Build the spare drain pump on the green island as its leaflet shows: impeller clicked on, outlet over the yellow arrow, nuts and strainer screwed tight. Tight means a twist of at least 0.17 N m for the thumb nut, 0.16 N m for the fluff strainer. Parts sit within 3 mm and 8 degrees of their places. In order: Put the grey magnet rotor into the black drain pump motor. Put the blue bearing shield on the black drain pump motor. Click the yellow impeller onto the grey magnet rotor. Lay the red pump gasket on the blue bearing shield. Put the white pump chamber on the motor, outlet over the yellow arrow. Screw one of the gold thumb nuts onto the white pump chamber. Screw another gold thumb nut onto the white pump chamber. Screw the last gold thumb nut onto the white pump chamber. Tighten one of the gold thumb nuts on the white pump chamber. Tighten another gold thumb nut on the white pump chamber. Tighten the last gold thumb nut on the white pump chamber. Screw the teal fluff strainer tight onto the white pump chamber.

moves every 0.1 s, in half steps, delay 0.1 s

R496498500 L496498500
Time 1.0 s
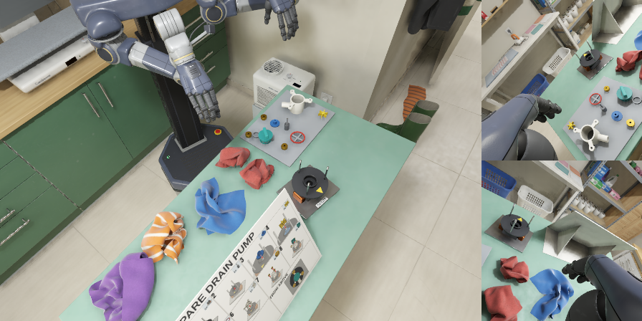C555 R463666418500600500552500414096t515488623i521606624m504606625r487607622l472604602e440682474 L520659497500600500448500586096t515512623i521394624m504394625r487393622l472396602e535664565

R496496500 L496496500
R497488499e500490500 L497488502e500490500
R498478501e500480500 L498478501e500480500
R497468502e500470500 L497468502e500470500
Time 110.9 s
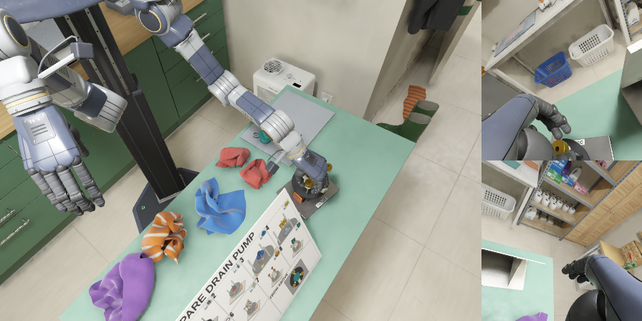C555 R426610321500600500543500410096t515488623i521606624m504606625r487607622l472604602e409626378 L537706365500600500410500544021t516471624i524435626m506435625r490460566l479461559e476675443

L512498566t496499500e485512537
L487498534t493495499
L462502475t498499500
L457500430
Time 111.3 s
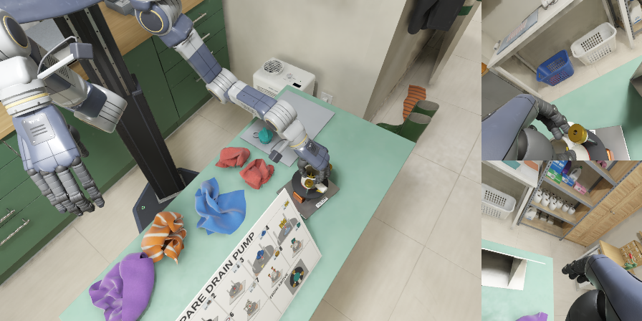C555 R426610321500600500543500410096t515488623i521606624m504606625r487607622l472604602e409626379 L539705374500600500410500544021t515471624i524435626m506435625r490460566l479461559e472677449

L475500433
L504500469
L531496529
L539496575
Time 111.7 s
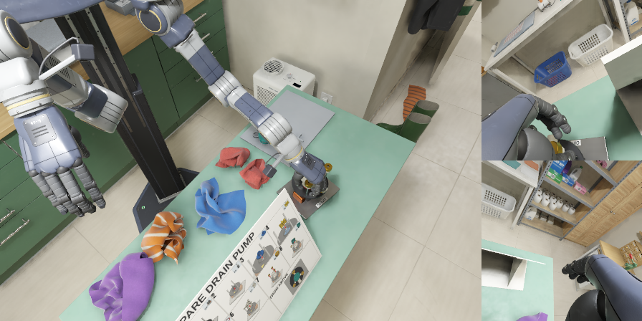C555 R426610320500600500543500410096t515488623i521606624m504606625r487607622l472604602e409626378 L536706363500600501410500544021t514471625i524435626m506435625r490460566l479461559e476674443

L515498569
L486498532
L462500469
L457500426e519486468
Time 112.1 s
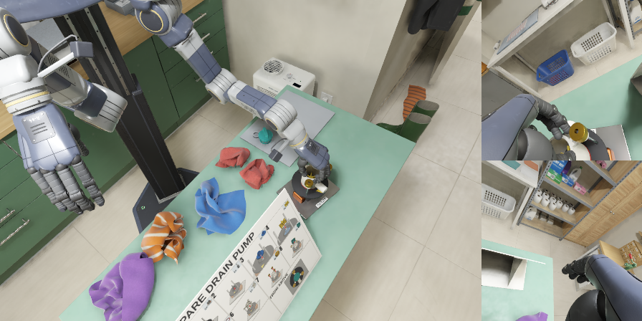C555 R426610322500600500543500410096t515488623i521606624m504606625r487607622l472604602e409626379 L539706375500600500410500544021t515472625i524435626m506435625r490460566l479461559e472677448

L473500429
L504500469
L532496531
L537496576
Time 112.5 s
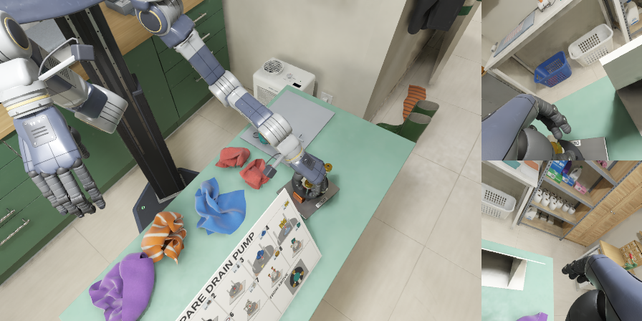C555 R426611320500600500543500410096t515488623i521606624m504606625r487607622l472604602e409626378 L537706364500600501411500545021t515471625i524435626m506435625r490460566l479461559e476675444

L514498569
L487498530
L462500469
L455500427
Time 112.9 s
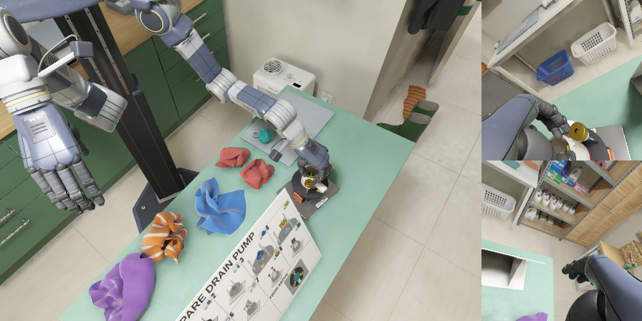C555 R426610322500600500543500410096t515488623i521606624m504606625r487607622l472604602e409626379 L539706375500600500410500544021t515472625i524435626m506435625r490460566l479461559e472677449

L474500431
L504500469
L532496531
L538496573e499506539
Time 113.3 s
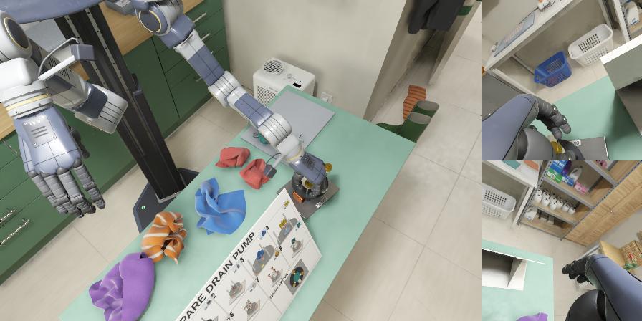C555 R426610320500600500543500410096t515488623i521606624m504606625r487607622l472604602e409626378 L536706363500600501410500544021t515471625i524435626m506435625r490460566l479461559e475675443

L515498567
L485498531
L460500470
L455500427
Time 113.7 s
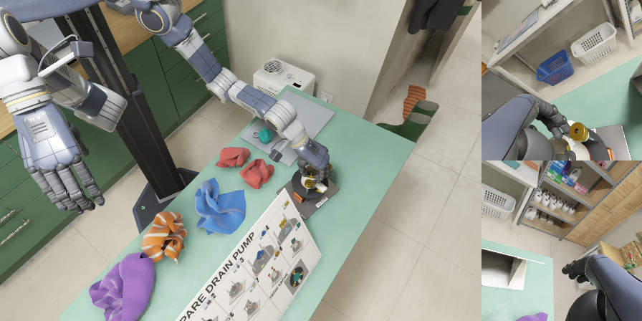C555 R426610322500600500543500410096t515488623i521606624m504606625r487607622l472604602e409626379 L539706375500600500410500544021t515472625i524435626m506435625r490460566l479461559e473677449

L473500429
L504498469
L532496531
L539496575
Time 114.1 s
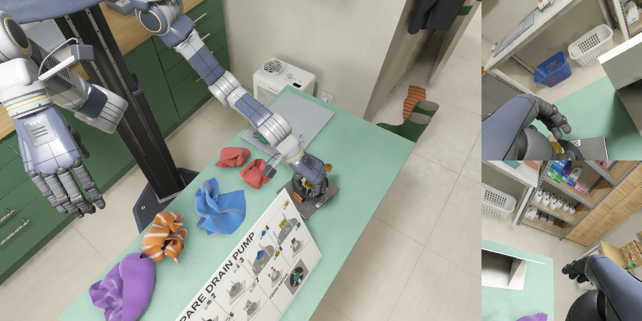C555 R426611320500600500543500410096t515488623i521606624m504606625r487607622l472604602e409626378 L536706363500600501410500544021t515471625i524435626m506435625r490460566l479461559e476674443

L515498567
L485498531t496496499
L462500469
L457500426e518486466
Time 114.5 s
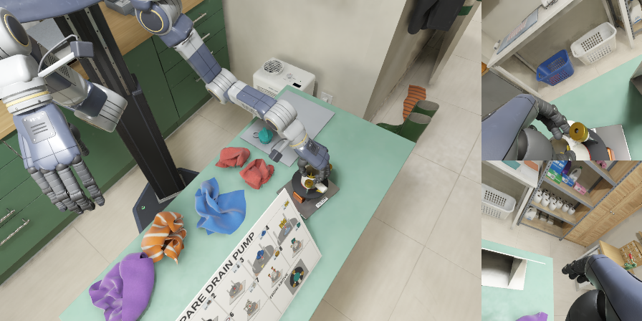C555 R426610322500600500543500410096t515488623i521606624m504606625r487607622l472604602e409626379 L539706375500600500410500544021t515471625i524435626m506435625r490460566l479461559e472677449

L473500429e527480467
L503498467i500503499
L531496529
L538496572
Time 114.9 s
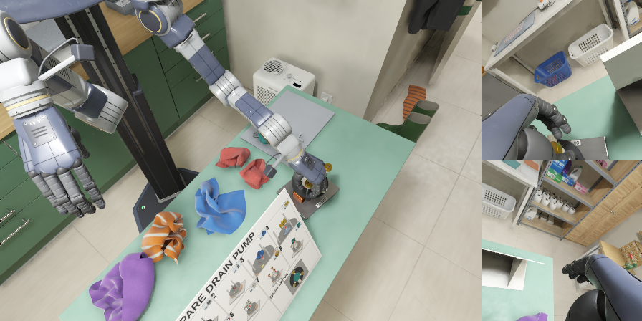C555 R426610320500600500543500410096t515488623i521606624m504606625r487607622l472604602e409626378 L536706363500600501410500544021t515471624i524435626m506435625r490460566l479461559e476674443

L511498545t498500500
L487498498t492495499
L480502479t498498499
L490500489t500499500
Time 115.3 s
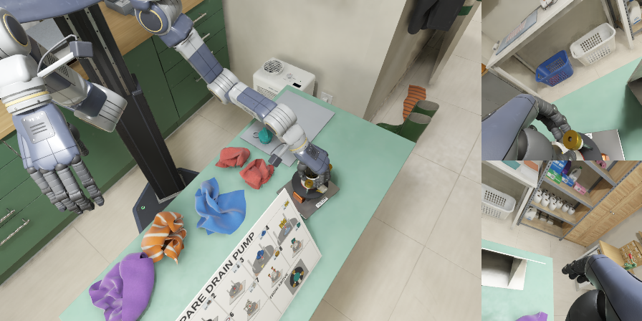C555 R426610322500600500543500410096t515488623i521606624m504606625r487607622l472604602e409626379 L538706370500600500410500544022t515472625i524435625m506435625r490460566l479461559e474676446

hold
hold
hold
Lt502499499
